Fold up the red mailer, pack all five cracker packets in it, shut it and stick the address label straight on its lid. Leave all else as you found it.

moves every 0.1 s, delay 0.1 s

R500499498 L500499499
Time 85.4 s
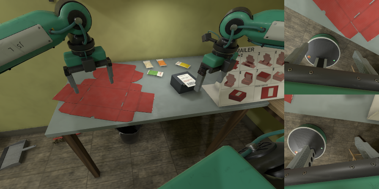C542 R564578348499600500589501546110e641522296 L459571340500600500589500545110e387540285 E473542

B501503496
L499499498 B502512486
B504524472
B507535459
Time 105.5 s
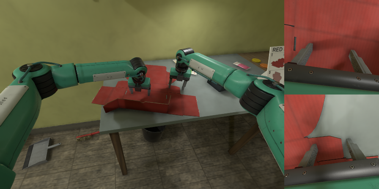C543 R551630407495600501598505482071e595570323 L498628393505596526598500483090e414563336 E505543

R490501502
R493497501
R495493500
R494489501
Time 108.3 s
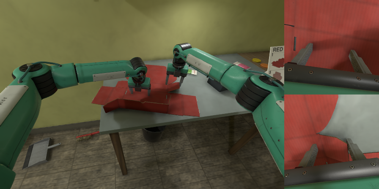C543 R545622408493600501598507483056e591566324 L498628393505596526599500483090e414563336 E505543

R485487502501500501472
R487494502500500499500
R490501502499500497478
R493503503499500495500
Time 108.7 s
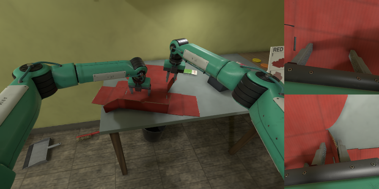C543 R540619409494600500598506483008e586564326 L498628392505596526598500483090e414563335 E505543

R495503503499500494500
R497502502
R499501501500500498500
hold
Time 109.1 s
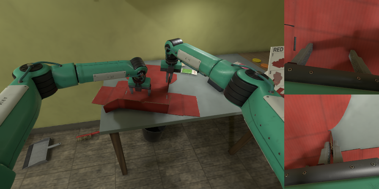C543 R538620410500600500599500484008e581563327 L498628392505596526599500483090e414563335 E505543

R500501499500500500493
hold
R500500500
hold
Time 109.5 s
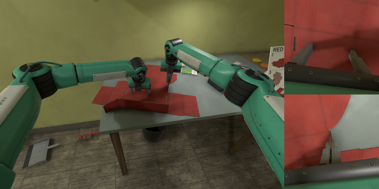C543 R539620410500600500599500484002e581563327 L498628392505596526599500483090e414563335 E505543

hold
hold
R499496496503500500500
R498492491506500499500
R497489486507500499500
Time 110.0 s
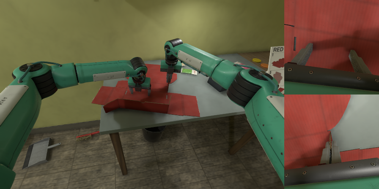C543 R539619408502600506599499484002e587563325 L498628392505597526598500482090e414563335 E505543

R495487481506500500500
R494487477506499500500
R492488474505499500500
R491493473504499500500
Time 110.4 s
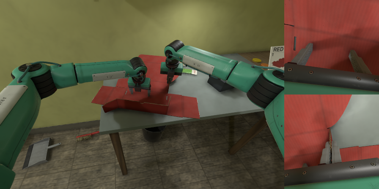C543 R538615400504598521598500481003e600561321 L498628391505597524598500480090e413563335 E505543

R491498471503497500500
R490504470502497500500
R491509471502497500500
R491514474500497499500
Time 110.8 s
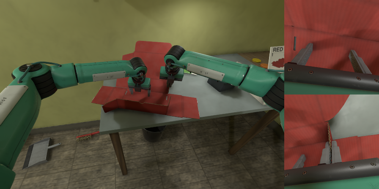C543 R536615390505595532598501481003e608561318 L498628392505597524598500480090e414563336 E505543

R492518479498497499500
R494520484
R495520489
R496518494
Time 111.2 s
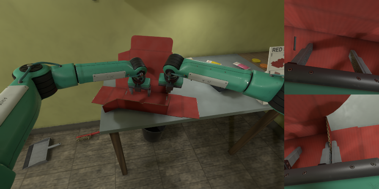C542 R535618385506594534598500481003e611563318 L498628392505597525598500480090e414563337 E505543

hold
hold
hold
R498513495498499500504
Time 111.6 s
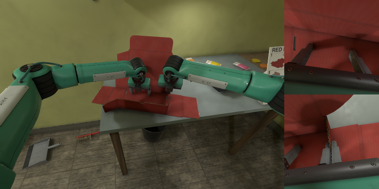C542 R535619384506594534598500481002e611563318 L498628393505597525598500480090e414563337 E505543

R498513491501500500500
R498515490502500499500
R498515492502500499500
R498515495
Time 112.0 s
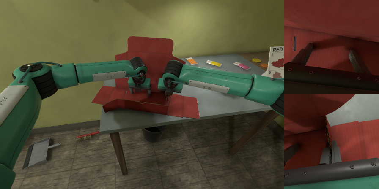C543 R534621381507591540598501480003e613565316 L498628392505597525598500480090e414563336 E505543

R499514497
R499512499
hold
hold
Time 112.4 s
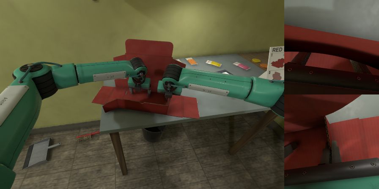C542 R534623380507591540598501480002e613565316 L498628392505597525598500480090e414563337 E505543

R500511500
R501512500 L498516499499498500490
L496498496498499501500
L494477492497500501476
L488458488497500500500
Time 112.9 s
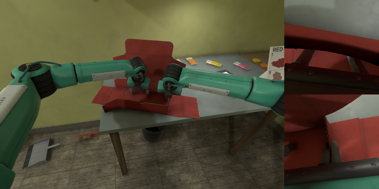C543 R534623379507592539598501480002e613565315 L497624390504597523598500480059e412560335 E505543

R501512500 L480455483496500500474
L475464478495500501500e475478491
L472471473494500502473
L469479467494500502500
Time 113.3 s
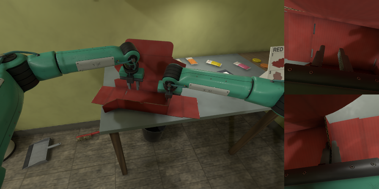C543 R534623379507592539598501480002e613565315 L487607380503599516598500480011e401551331 E505543

L468486463493499501488
L469496459493499501500
L472506459494500501500
L474521464493500502500
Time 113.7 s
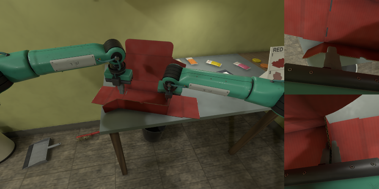C543 R534623379507592539598501480002e613565315 L473605363502600508598500481000e386551324 E505543

L477533472492500502500
L477541482494500501500
L476541494e484515489
L477527511e490509492
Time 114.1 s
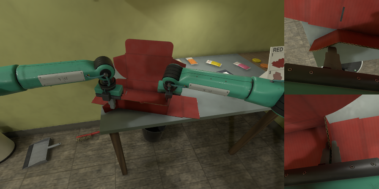C543 R534623379507592539598501480002e613565315 L463622355500600500598500481000e378558318 E505543

L482511527
L492505538499500497500
L504505542499500493500
L518503536499500491500
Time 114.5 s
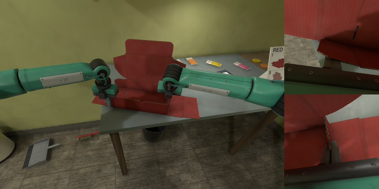C543 R534623379507592539598501480002e613565315 L459625370506600499598494481000e380561319 E505543

L530501528499500491500
L537500516499500492500
L539500504499500493500
L535499491
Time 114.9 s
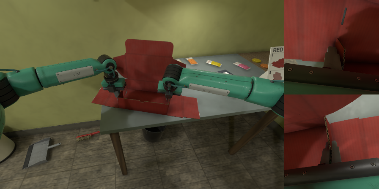C543 R534623379507592539598501480002e613565315 L474626378518598496596482481000e389564325 E505543

L530500482e514498508
L522500479
L514500481
L506500489
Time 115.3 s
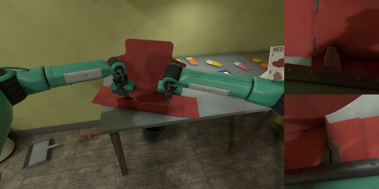C543 R534623379507592539598501480002e613565315 L483625369518598497596482481000e392563327 E505543

hold
hold
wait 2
L500501500
L500502501
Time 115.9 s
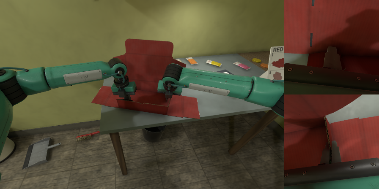C543 R534623379507592539598501480002e613565315 L484625369519598497596481481000e392563327 E505543

hold
hold
hold
L495499522499499498500
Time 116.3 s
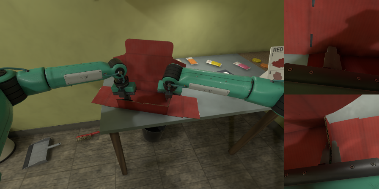C543 R534623379507592539598501480002e613565315 L484626369519598497596481481000e392564327 E505543

L489498542498498496500
L479498541497494493500
L470497534496490490500
L464497531494488488500
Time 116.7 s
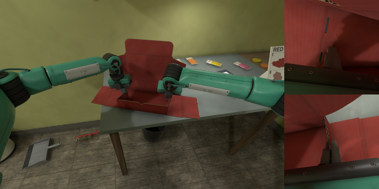C543 R534623379507592539598501480002e613565315 L475624386529595494595470491000e391567326 E505543

L463498530494489488500
L462500530494490488500
L463499532493490488500
L473500538492489490500
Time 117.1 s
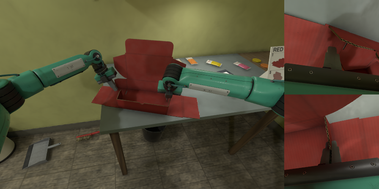C543 R534623379507592539598501480002e613565315 L458624399548587491588453510000e387571323 E505543

L488501540492490491500
L512503527496496494500
L529504510501501497500
L525502495506502498500e498502498
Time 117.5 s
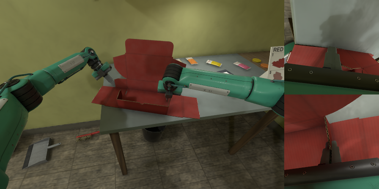C543 R535623379508592539598501479003e613565315 L459624411557581489582446520000e399574329 E505543

L516501484510502498500
R497512500499497500504 L509501479511502498500
L508500479511502498500
L509501481511502500500
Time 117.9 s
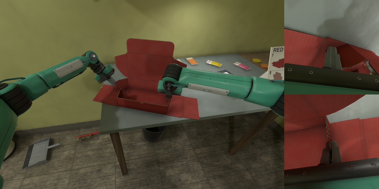C543 R534623379508592539598501479003e613565315 L463625404559581500581441508000e387575322 E505543

L511500483511503502500
L512500483511503504500
L513500484510503504500
L515500487508504505500
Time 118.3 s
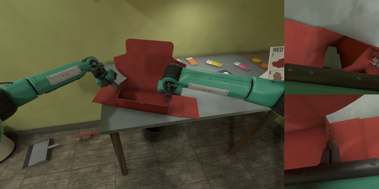C543 R534623379507592539598501479003e613565315 L468625397555583512583445495000e380574318 E505543

L517500491507505507500
L518500492507505507500
L520501492506505507500
L524502495506503507500
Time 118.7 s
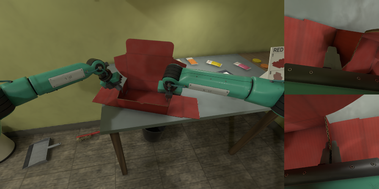C543 R535623379508592539598500479003e614565315 L474625394547587518588456484000e382572320 E505543

R500511499 L527503498506500507500
L526504501506498508500
L521500505507498508500e521490514
L522499512509498510500
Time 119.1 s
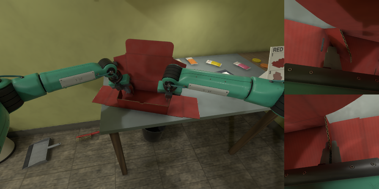C543 R534623379508592539598501479003e613565315 L484626394536589527593468482000e389568325 E505543

L523497517510498512518
L514487500506499510500
L501474480501500506535
L490466477498500505500
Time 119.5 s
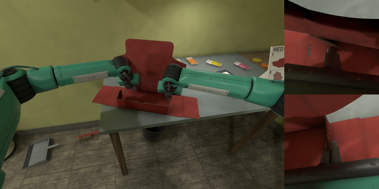C543 R534623379508592539598501479003e612565315 L489620394522591536597484481000e396562329 E505543

L485464483498500506540
L479470489499500508540
L473480492500500509528
L473501495500500508500
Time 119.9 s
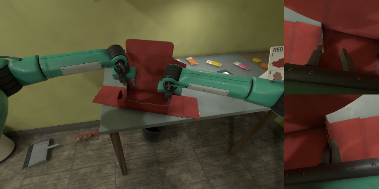C543 R534623379508592539598501479003e613565315 L481607388512593535598495481056e391553327 E505543

L477520497500500506500
L487528498
L495524500
L499514500
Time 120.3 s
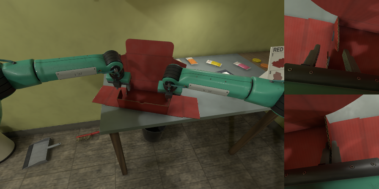C543 R534623379508592539598501479003e613565315 L474617387507593535598500481056e389557325 E505543

L500503499500500500503
L501500499
L500500500500500500496
hold
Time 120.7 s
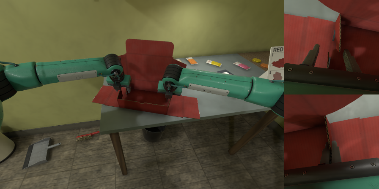C543 R534623379508592539598501479003e613565315 L474618387507593535598500481059e389557325 E505543

hold
hold
L503512500500501500497
L506522501
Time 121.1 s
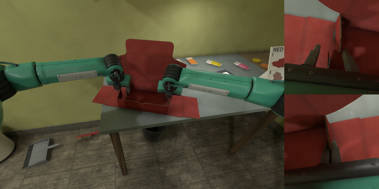C543 R534623379508592539598501479003e613565315 L475620387507593535598500480051e389558325 E505543

L504518501500500500497
L502507500
L500502499500500500497
hold
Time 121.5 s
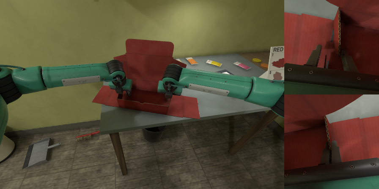C543 R534623379508592539598501479003e613565315 L476625388507593535598500480045e390561326 E505543

L500500499500500500497
hold
L500500500500500500497
hold
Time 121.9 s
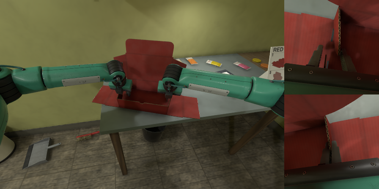C543 R534623379508592539598501479003e613565315 L476625387507593535598500480039e390561326 E505543

L500500500500500500497
hold
L500500500500500500497
hold
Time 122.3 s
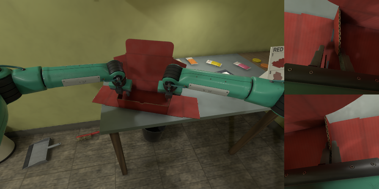C543 R534623379508592539598501479003e613565315 L476625388507593535598500480033e390561326 E505543

L500499500500500500497
hold
L500500500500500500497
hold
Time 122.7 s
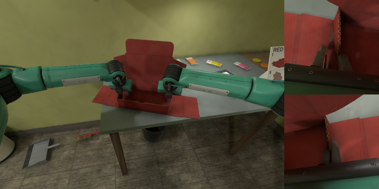C543 R534623379508592539598501479003e613565315 L476625388507593535598500480027e390561326 E505543

L500500499500500500497
hold
L500500500500500500497
hold
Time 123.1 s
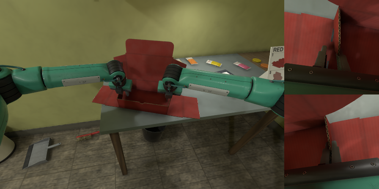C543 R534623379508592539598501479003e613565315 L476625387507593535598500480022e390561326 E505543

L500500500500500500497
hold
L499500500500500500497
hold
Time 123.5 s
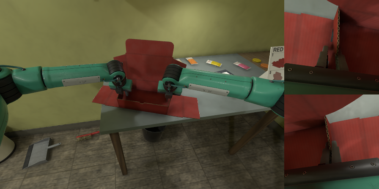C543 R534623379508592539598501480003e613565315 L476625387507593535598500480016e390561326 E505543

L500500500500500500497
hold
L499500500500500500497
hold
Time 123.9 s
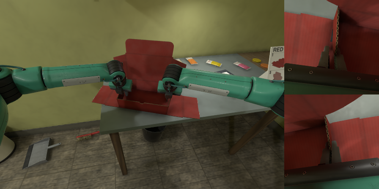C543 R534623379507592539598501480003e613565315 L476625387507593535598500480011e390561326 E505543

L499500500500500500497
hold
L499500500500500500497
hold
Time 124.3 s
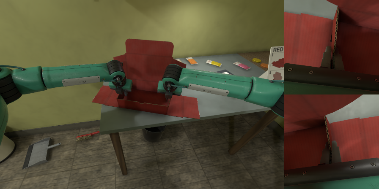C543 R534623379507592539598501480002e613565315 L476625387507593535598500480003e390561326 E505543

L500501501
L502505503
L502511505
L502518505501500500507
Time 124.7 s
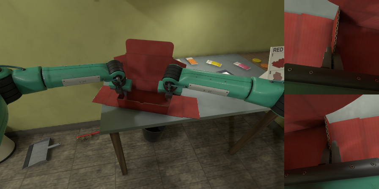C543 R535624380508592539598501479002e613566316 L476625389508593535598500480003e391561327 E505543

L501524505e506507503
L501524503500500500507e506506503
L501514500500500500507e503507501
hold
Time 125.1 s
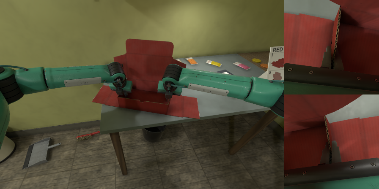C543 R534624380507592539598501480003e613566316 L476629390507593535598500480004e391562327 E505543

hold
hold
hold
R499503501498499500516
R496496504497500500540
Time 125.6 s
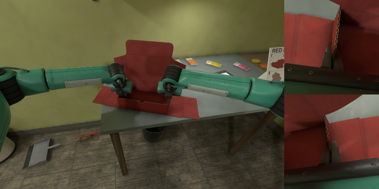C543 R534625380507592538598501480004e613566316 L476629390507593535598500480004e391563327 E505543

R483492508499500502540
R470491511502500505530
R466500516505500506500
R469507521505500505500
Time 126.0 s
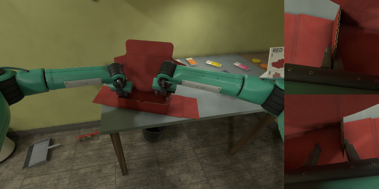C543 R523622385502591541598507479056e605566320 L476629389507593535598500480004e391562327 E505543

R477508526504499505500
R487503524502499505485
R501491501499500504500
R512479476497500502500
